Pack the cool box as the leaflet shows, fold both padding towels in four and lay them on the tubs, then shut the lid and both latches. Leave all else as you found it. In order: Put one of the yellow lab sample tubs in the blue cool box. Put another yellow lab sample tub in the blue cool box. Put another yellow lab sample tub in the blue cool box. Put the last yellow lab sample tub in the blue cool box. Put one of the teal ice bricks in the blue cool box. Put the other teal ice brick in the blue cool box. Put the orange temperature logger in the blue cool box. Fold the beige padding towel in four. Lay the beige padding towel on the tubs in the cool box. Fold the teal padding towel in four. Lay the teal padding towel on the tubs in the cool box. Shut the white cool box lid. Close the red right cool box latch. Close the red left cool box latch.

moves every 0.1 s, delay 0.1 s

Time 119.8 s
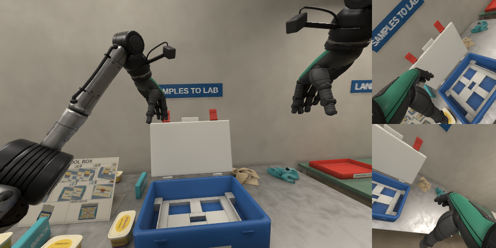C507 R580502330500600500524500597096t515488623i521606624m504606625r487607622l472604602e601513252 L476506357500600500476500403096t515512623i521394624m504394625r487393622l472396602e428525303 E514499

hold
E510510
E534536
E564568
E589594
E595600
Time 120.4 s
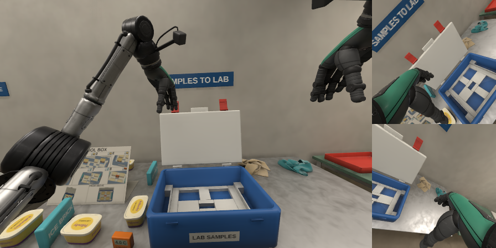C513 R590500321500600500534500594096t515488623i521606624m504606625r487607622l472604602e603511242 L489503358500600500466500406096t515512623i521394624m504394625r487393622l472396602e436522310 E520505

E581585
hold
hold
hold
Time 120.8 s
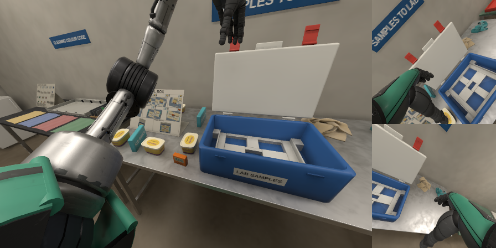C532 R618492286500600500564500577096t515488623i521606624m504606625r487607622l472604602e602503207 L535496355500600500436500423096t515512623i521394624m504394625r487393622l472396602e469514328 E540526

hold
hold
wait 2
E496500
E478500
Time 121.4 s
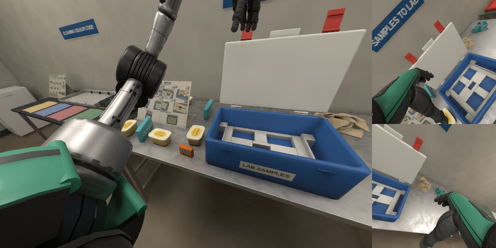C534 R620491283500600500566500575096t515488623i521606624m504606625r487607622l472604602e602502204 L539495355500600500434500425096t515512623i521394624m504394625r487393622l472396602e472514329 E542528

E447500
E412500
E384500
E370500
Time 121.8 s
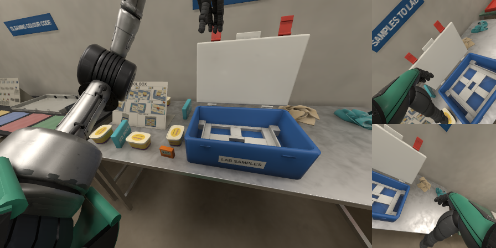C535 R604491308500600500548500588096t515488623i521606624m504606625r487607622l472604602e604502228 L510494360500600500452500412096t515512623i521394624m504394625r487393622l472396602e450513321 E529528

E373500
E394500
E428500
hold
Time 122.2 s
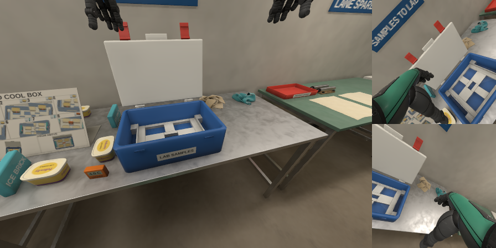C536 R553490348500600500500500600096t515488623i521606624m504606625r487607622l472604602e591502278 L445494348500600500500500400096t515512623i521394624m504394625r487393622l472396602e412513285 E500528

hold
hold
hold
hold
hold
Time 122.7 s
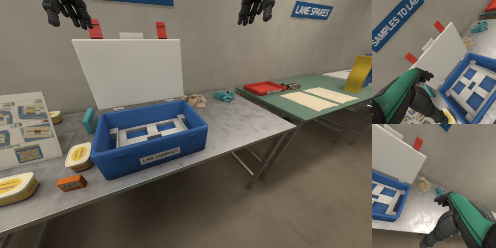C536 R542490352500600500491500600096t515488623i521606624m504606625r487607622l472604602e586502286 L434494343500600500509500400096t515512623i521394624m504394625r487393622l472396602e407513277 E495528

hold
E510512
E531539
E558574
E581603
E592617
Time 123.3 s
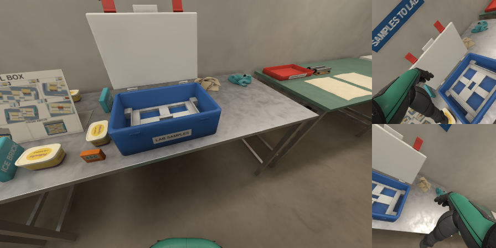C546 R558487347500600500505500600096t515488623i521606624m504606625r487607622l472604602e594498275 L450490353500600500495500400096t515512623i521394624m504394625r487393622l472396602e414509291 E503538

E588612
E569587
hold
hold
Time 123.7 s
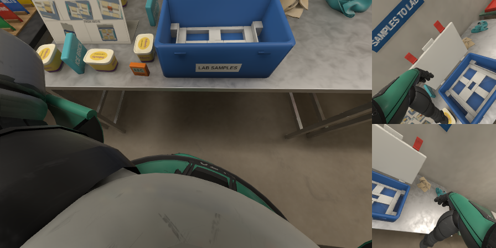C570 R595480328500600500538500593096t515488623i521606624m504606625r487607622l472604602e604491249 L495483369500600500462500407096t515512623i521394624m504394625r487393622l472396602e441502323 E523563

hold
hold
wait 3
B501500500
B506501500
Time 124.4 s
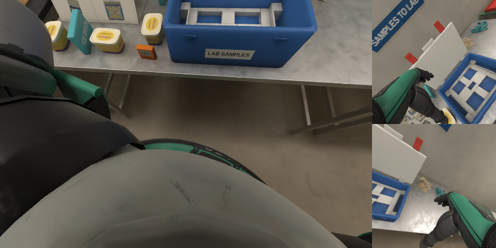C573 R599479325500600500542500591096t515488623i521606624m504606625r487607622l472604602e605490245 L501483370500600500458500409096t515512623i521394624m504394625r487393622l472396602e445501327 E525566

R500500500 L500500500 B513502500
B521504500
B527505500
B532506500
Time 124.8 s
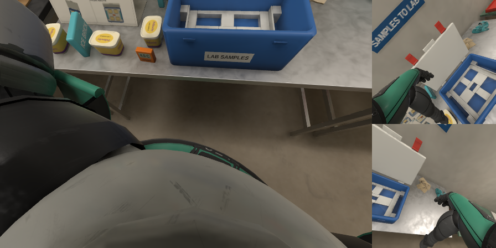C573 R599479325500600500542500591096t515488623i521606624m504606625r487607622l472604602e605490246 L501482370500600500458500409096t515512623i521394624m504394625r487393622l472396602e445502328 E525566

B534506500
B535506500
B533505500
B529505501
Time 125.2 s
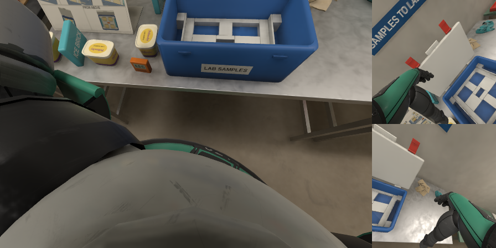C573 R599479325500600500542500591096t515488623i521606624m504606625r487607622l472604602e605490245 L501483370500600500459500409096t515512623i521394624m504394625r487393622l472396602e445502327 E525566

B524504501
B518503500
B510502500
hold
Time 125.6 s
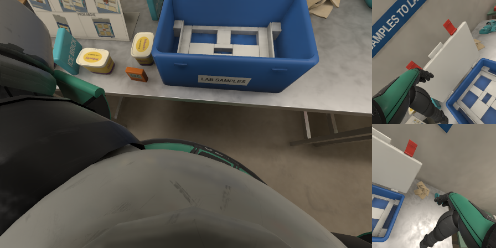C573 R599479325500600499542501591096t515488623i521606624m504606625r487607622l472604602e605490245 L501483370500600499459499409096t515512623i521394624m504394625r487393622l472396602e444501326 E525566

hold
hold
hold
hold
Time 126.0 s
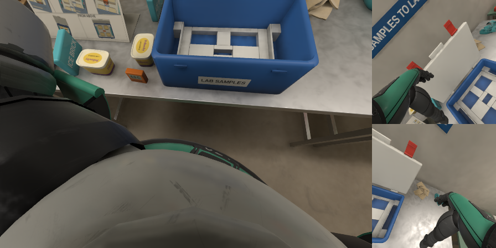C573 R599479325500600500542500591096t515488623i521606624m504606625r487607622l472604602e605490246 L501483370500600500458500409096t515512623i521394624m504394625r487393622l472396602e445502327 E525566

hold
Lt500504499i500495498m500498499
Lt498512494i500491495m500491495r500495497l500498499
Lt501519489i500480487m500483489r500487492l499491494
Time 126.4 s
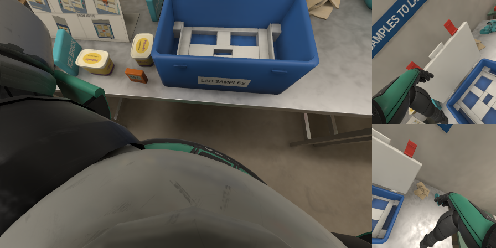C573 R599479325500600500542500591096t515488623i521606624m504606625r487607622l472604602e605490245 L501483370500600500459500409096t515513623i521393624m504393625r487393622l472396602e444502327 E525566

Lt502519487i500480485m500481487r500483489l499487490
Lt500513489m500488491r500483487l498482483
Lt502507493i500493492m500491492l498487487
Lt499503497r500493494
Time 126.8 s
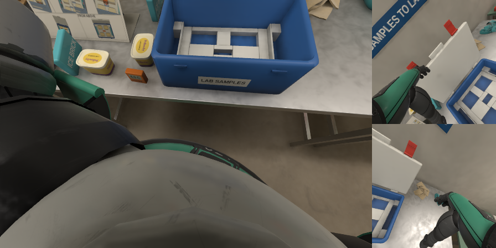C573 R599479325500600500542500591096t515488623i521606624m504606625r487607622l472604602e605490245 L501483370500600500458500409096t516534610i521373610m504374612r487377611l471383592e445502327 E525566

Lt498501498r500496497l499497497
Lt499500499m500499499 E501497
Lt500500499l500499499 E507479
E517449
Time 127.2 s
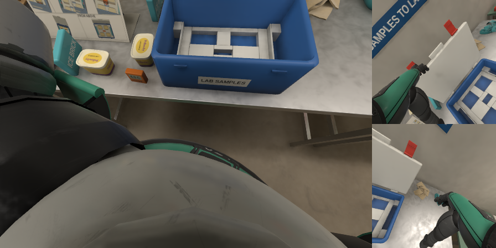C573 R599479325500600500542500591096t515488623i521606624m504606625r487607622l472604602e605490245 L501483370500600500458500409096t514536606i521371607m504370608r487369605l469376585e445502327 E525566

E527417
E533397
E532399
E525423
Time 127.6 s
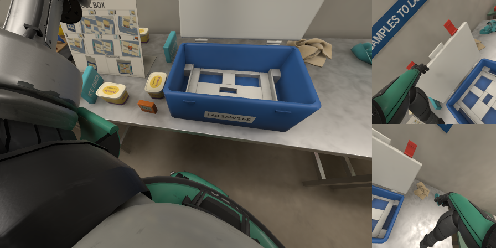C557 R606483311500600500549500587096t515488623i521606624m504606625r487607622l472604602e605494231 L513487365500600500451500413096t515536606i521371607m504370608r487369604l469375583e453506326 E530550

hold
hold
hold
hold
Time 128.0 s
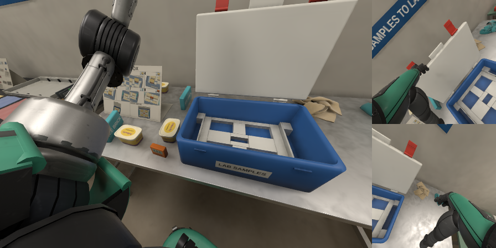C542 R612488298500600500557500582096t515488623i521606624m504606625r487607622l472604602e604499218 L524492360500600500443500418096t515536606i521371607m504370608r487369604l469375583e460511326 E535535

hold
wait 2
L492504499500499500500t500499501i500500501r500503503l501502503
L483510497500498500500t500495504i500503502m500502501e478509504
L472518497500496500500t500499501i500501501m500500501e464512505
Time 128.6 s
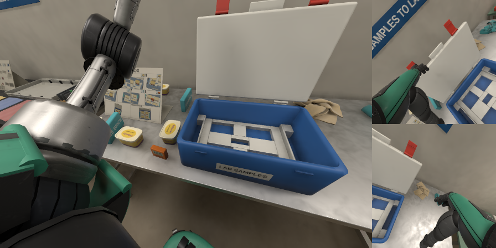C542 R612488298500600500557500582096t515488623i521606624m504606625r487607622l472604602e604500218 L523493359500600500443500418096t515536606i521370607m504370608r487369605l469375584e460511327 E535535

L464523496500495500500t500495504i500503502m500502501e451513502
L461527494500495500500t500491506i500505503m500503501e446512498
L463528492499495500500t500488508i500507504m500505502e442508491
L465529493499495500500t500503498i500498499m500499500e445508487
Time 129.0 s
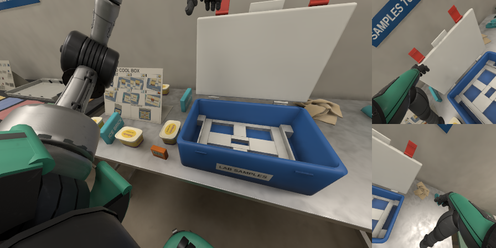C542 R612488298500600500557500582096t515488623i521606624m504606625r487607622l472604602e604500218 L510502358500600501449501414096t515531611i521374609m504372609r487372607l470377586e442517328 E535535

L466530495499494500500t500501500i500499500m500500501e452512486
L468533496499494500500t500508495i500496499m500499501e458518486
L469535496499494500500i500499500e461518484
L470537497499494500500
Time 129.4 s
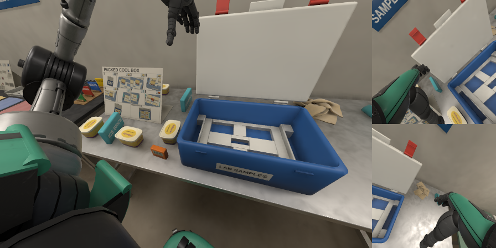C542 R612488298500600500557500582096t515488623i521606624m504606625r487607622l472604602e604499218 L496515355500600500456501410096t515529612i521374610m504373610r487372607l470377586e421521322 E535535

L472538498500494500500
L476539500500494500500
L479540502500494500500
L483541504500495501500
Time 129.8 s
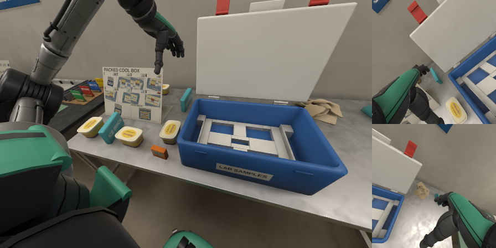C542 R612488298500600500557500582096t515488623i521606624m504606625r487607622l472604602e604500218 L485531354501600500464501407096t515533609i521373610m504373611r487372607l470377586e406528313 E535535

L486543504500497500500
L487545503499498500500
L487546501
L489546502500500500500
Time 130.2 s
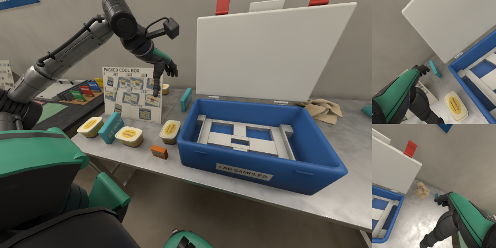C542 R612488298500600500557500582096t515488623i521606624m504606625r487607622l472604602e604500218 L478549356500600500469500405096t515533609i521373610m504373611r487372607l470377586e396531303 E535535

L491547503
L493547504
L494546504
L497538503
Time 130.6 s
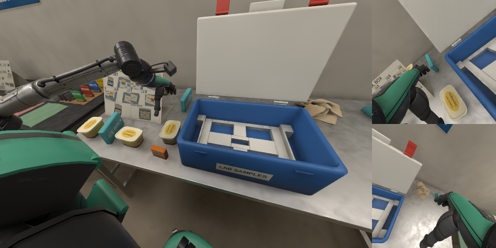C542 R612488298500600500557500582096t515488623i521606624m504606625r487607622l472604602e604500218 L474568357500600500469500405096t515533609i521373610m504373611r487372607l470377586e391531295 E535535

L500527501
L501514500
hold
hold
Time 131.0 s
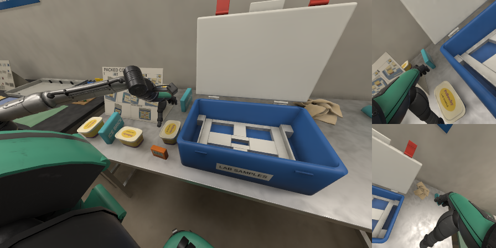C542 R612488298500600500557500582096t515488623i521606624m504606625r487607622l472604602e604500218 L474580358500600500469500405096t515533609i521373610m504373611r487372607l470377586e390531294 E535535

hold
hold
L500506500500499500500
L501513500500498500500
L502521499500496500500
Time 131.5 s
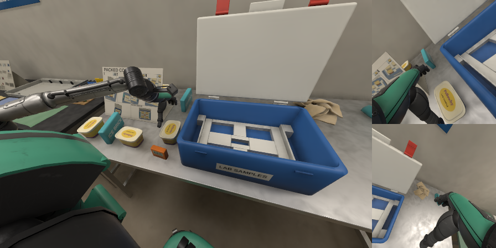C542 R612488298500600500557500582096t515488623i521606624m504606625r487607622l472604602e604500218 L474581358500600500469500405096t515533609i521373610m504373611r487372607l470377586e390531294 E535535

L502526498500495500500
L501529498500495500500
L501528499
L500528499
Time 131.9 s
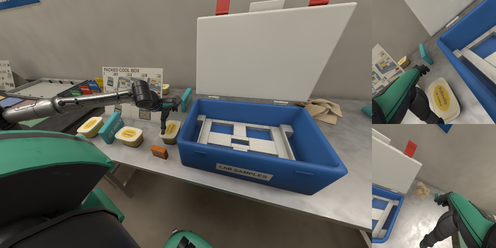C542 R612488298500600500557500582096t515488623i521606624m504606625r487607622l472604602e604500218 L474591357500600500475500403096t515533609i521373610m504373611r487372607l470377586e391532297 E535535

L500528499500499501500
L500523499
L500517500500500500500
L499509500
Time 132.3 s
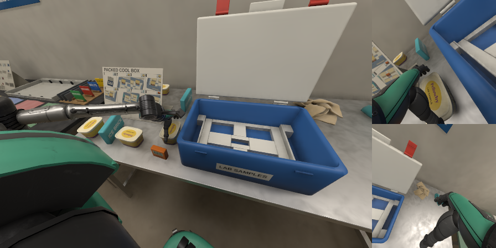C542 R612488298500600500557500582096t515488623i521606624m504606625r487607622l472604602e604500218 L475602357499600500477499403096t515533609i521373610m504373611r487372607l470377586e393533299 E535535

hold
hold
L500500500t500498502i500503502m500503502r500504503l501502503
Lt500491507i500509507m500508507r500509507l502507507
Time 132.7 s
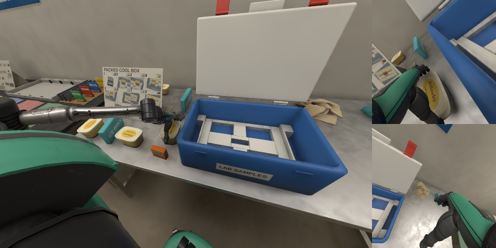C542 R612488298500600500557500582096t515488623i521606624m504606625r487607622l472604602e604500218 L474605357500600499476499403096t515533609i521373610m504373611r487372607l470377586e393534299 E535535

Lt500488508i500512509m500512509r500513509l502511510
Lt500489507i500512508m500512508r500512509l501512510
Lt500498503i500502501m500509506r500508505l500503503
Lt500498501i500505502m500498498r501501500
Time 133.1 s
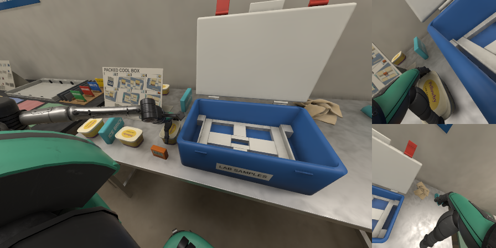C542 R612488298500600500557500582096t515488623i521606624m504606625r487607622l472604602e604500218 L475604358500600500476500403096t515529613i521379616m504385620r487383616l473392600e393534300 E535535

Lr501501500l499496497
Lt499493503i500508504m500499499r501501500l499501500
Lm500503501r500501500
hold
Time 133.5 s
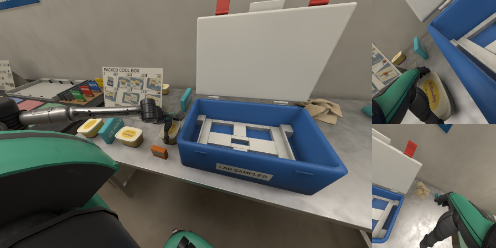C542 R612488298500600500557500582096t515488623i521606624m504606625r487607622l472604602e604500218 L474604357500600500476500403096t516526615i521380616m504383619r487383616l472392600e393534299 E535535

Li500508504r500502501
Lt499499500r501501500
hold
L500501499
L500500499
L500498499
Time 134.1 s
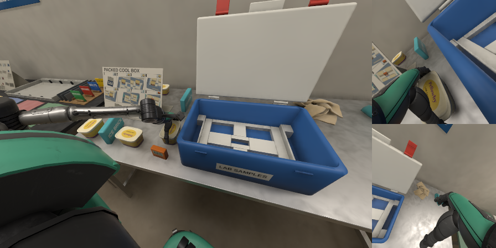C542 R612488298500600500557500582096t515488623i521606624m504606625r487607622l472604602e604500218 L474604357500600500476500403096t516524616i521380616m504385620r488383615l472393600e393533299 E535535

L500495499t498500500m500501501
L500492500
L501489501t498499500i499508504m500502501l500498499
L501489501t499496502i499510505m500504502l499499500
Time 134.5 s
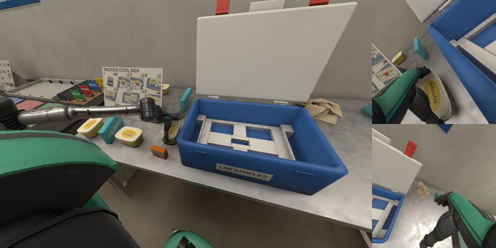C542 R612488298500600500557500582096t515488623i521606624m504606625r487607622l472604602e604500218 L474603357500600500476499403096t515525616i522382617m504386620r488383615l472394601e393533299 E535535

L500491500t500493503
L500493500t500491504i499508504m500504502r499500500l500502501
Lt501488504i500508503m500504501
Lt501489504i500507503m500504502
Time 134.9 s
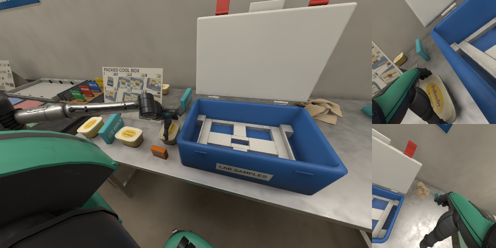C542 R612488298500600500557500582096t515488623i521606624m504606625r487607622l472604602e604500218 L475600357500600499476499403096t514520618i521390621m504390622r488384616l472394601e392533299 E535535

Lt501489504i500507503m500504502l500499499
Lt501488504i500508503m500505502r500501500
Lt501486503i500510503m500506502
Lt501485504i500511504m500507502
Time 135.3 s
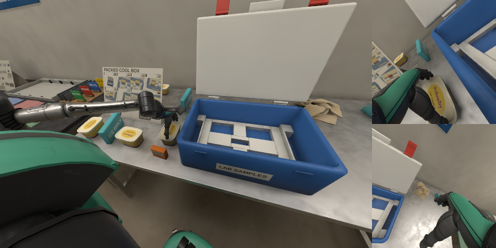C542 R612488298500600500557500582096t515488623i521606624m504606625r487607622l472604602e604500218 L475599358500600499476499403096t515514621i521393623m504392624r487384616l472394601e393533299 E535535

Lt500486503m500507502
Lt500490502r500499500
L499503498t500492502i500508503
L498494498m500505500
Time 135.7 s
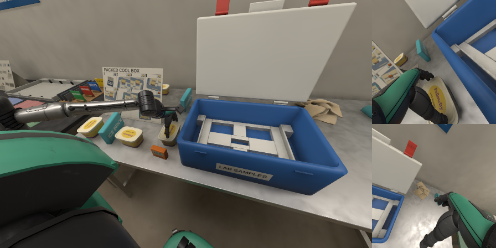C542 R612488298500600500557500582096t515488623i521606624m504606625r487607622l472604602e604500218 L475598358500600499476499403096t515509623i521396625m504395626r487385616l472394601e393533299 E535535

L498484498501501500500t501496502i500505502m500504500l500499500e496501495
L498478499502505499500i500499500m500498500
L499480500502510499500t500508499i500491497m500494500r500505504l500502501
L500500500500500500500l500503502
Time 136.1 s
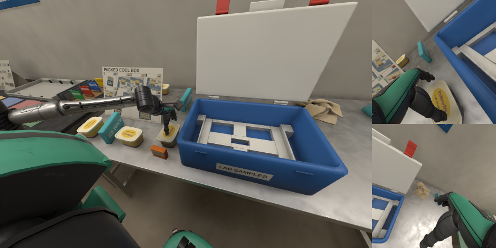C542 R612488298500600500557500582096t515488623i521606624m504606625r487607622l472604602e604500218 L474593357500600500474500404089t515504625i521402627m504399626r487384616l472393600e391533296 E535535

Lt500506498r500506504
L501506500t500502499r500506503l500501501
hold
Lt500501500
